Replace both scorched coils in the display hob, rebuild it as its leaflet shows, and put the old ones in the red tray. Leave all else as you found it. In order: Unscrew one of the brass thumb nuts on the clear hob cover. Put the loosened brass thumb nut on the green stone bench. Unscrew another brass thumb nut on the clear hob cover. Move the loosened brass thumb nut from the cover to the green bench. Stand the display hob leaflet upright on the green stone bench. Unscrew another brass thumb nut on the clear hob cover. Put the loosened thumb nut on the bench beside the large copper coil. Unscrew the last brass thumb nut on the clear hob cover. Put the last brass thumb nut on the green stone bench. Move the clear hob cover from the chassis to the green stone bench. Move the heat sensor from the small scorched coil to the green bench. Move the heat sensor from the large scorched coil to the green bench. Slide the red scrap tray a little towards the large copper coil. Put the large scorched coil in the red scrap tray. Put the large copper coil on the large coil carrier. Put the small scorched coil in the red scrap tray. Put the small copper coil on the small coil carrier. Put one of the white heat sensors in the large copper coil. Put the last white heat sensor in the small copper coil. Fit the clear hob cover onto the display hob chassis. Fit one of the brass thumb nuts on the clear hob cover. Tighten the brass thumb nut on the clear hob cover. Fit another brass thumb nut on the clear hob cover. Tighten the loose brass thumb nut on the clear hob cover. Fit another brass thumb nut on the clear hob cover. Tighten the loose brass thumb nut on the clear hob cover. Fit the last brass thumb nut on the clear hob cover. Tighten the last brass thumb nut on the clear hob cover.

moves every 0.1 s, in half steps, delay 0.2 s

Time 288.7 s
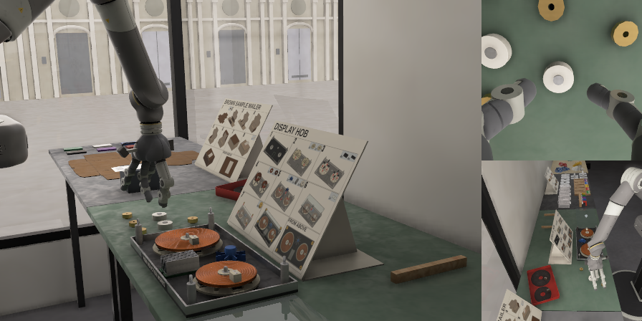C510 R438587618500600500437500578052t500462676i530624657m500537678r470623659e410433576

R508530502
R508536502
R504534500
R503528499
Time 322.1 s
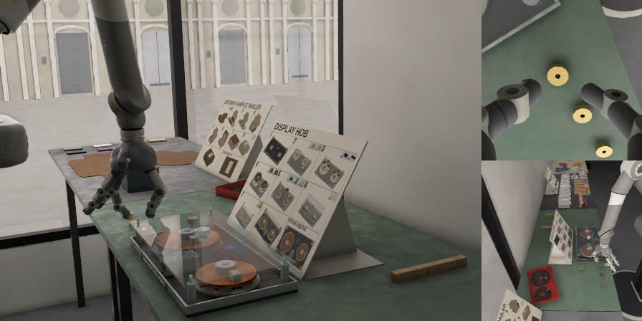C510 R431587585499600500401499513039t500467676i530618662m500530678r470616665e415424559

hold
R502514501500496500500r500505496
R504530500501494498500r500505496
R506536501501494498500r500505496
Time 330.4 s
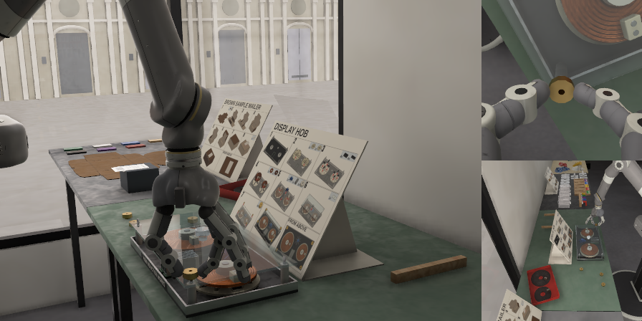C510 R475582475500600500596500473022t500476675i530594676m500522678r470594676e435431514

R499500502500610500500
R499500502500610500500
R499502502500608500500
R499502502500608500500
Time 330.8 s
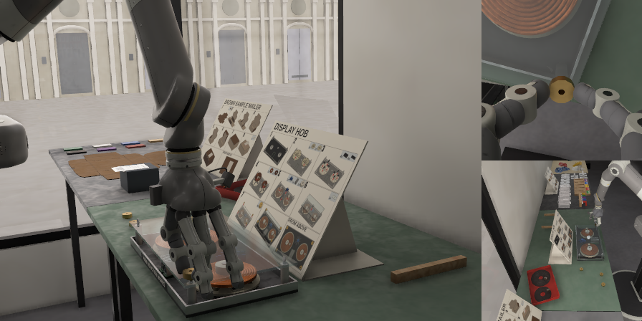C510 R475582475500600500543500410022t500476675i530594676m500522678r470594676e439435525

R499500502500608500500
R499502502500608500500
R499502502500610500500
R499500502500608500500
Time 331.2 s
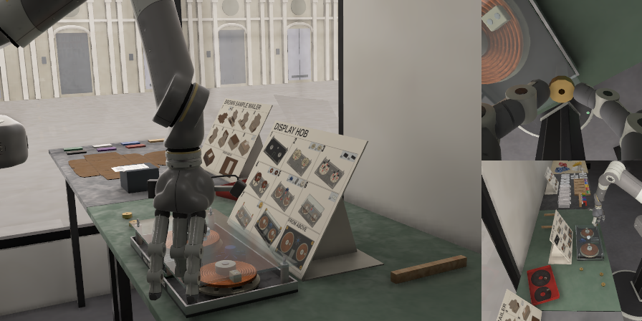C510 R475582475500600500461500408022t500476675i530594676m500522678r470594676e442443536

R500502500500608500500
R500502500500608500500e511548550
R500500500500608500500t500508498m500484494
R500502500500608500500
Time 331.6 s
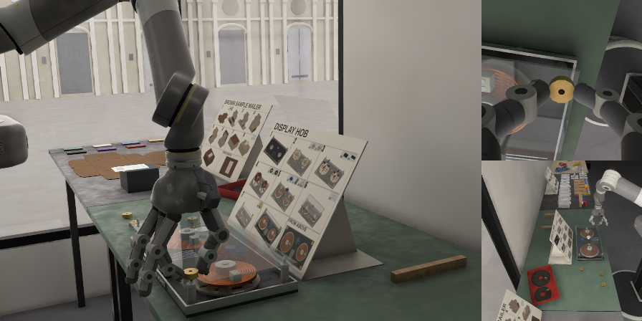C510 R475582475500600500405500468022t500476675i530594676m500521678r470594676e445452547

R500502500500604500500
R500500500500604500500t500509497
R500502500499604502500
R500502500499604502500
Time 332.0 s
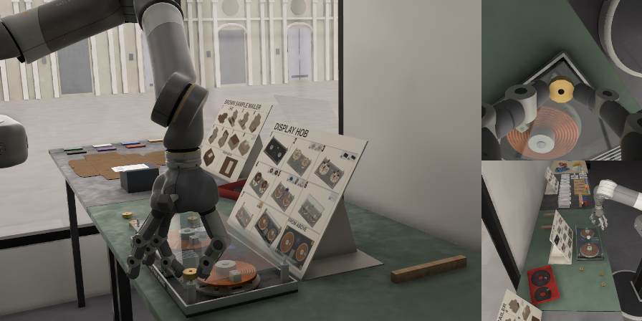C510 R475582475500600500412500548022t500475675i530594676m500521677r470594676e447462555

R500500500500602500500
R500500500500572500500
R498500499500528500500
R498500499500504500500
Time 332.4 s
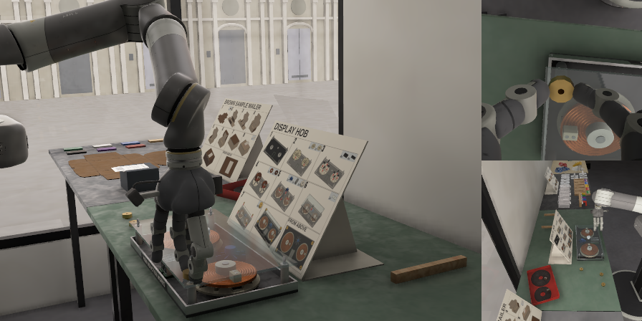C510 R475582475500600500467500594022t500475675i530594676m500521677r470594676e447472561

hold
Rt500508498m500486495
Rt500504499m500494498
R500500500500496500500t500499500m500501500
R500500500500486500500t500498500m500502500
R500500500500474500500t500497500m500502500
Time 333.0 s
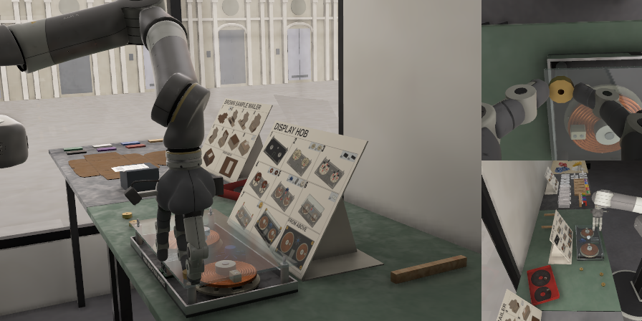C510 R475582475500600500466500594023t500475676i530594676m500522677r470594676e447472561

R500500500500452500500
R498500499500428500500
R500498500500410500500i500510495m500502500r500510495
R500498500500400500500i500517491r500519489
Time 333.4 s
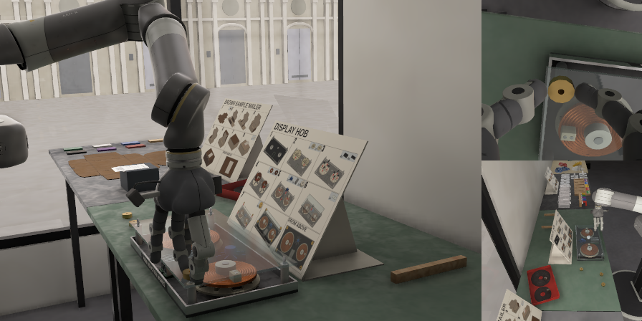C510 R475582475500600500440500580028t500472676i530594676m500524678r470594676e447467558

R500500500500396500500i500517490r500520488
R500500500500394500500i500516489m500501500r500518488e495458469
R500498500500392500500i500514490r500512491
R499498502500392500500i500511492r500508494
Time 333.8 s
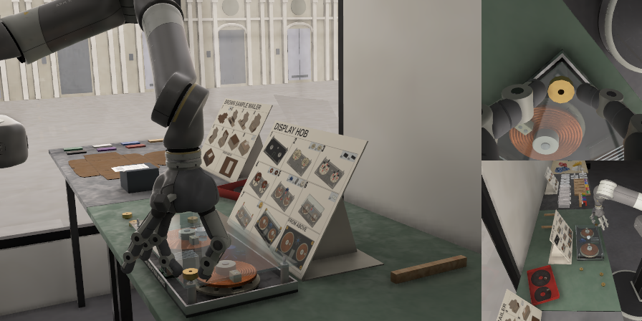C510 R475582475500600500401500516030t500472676i530611667m500526678r470613666e446457551

R499500502500392500500
R500500500500392500500i500502498r500502498
R500498500500394500500
R500498500500394500500r500501499
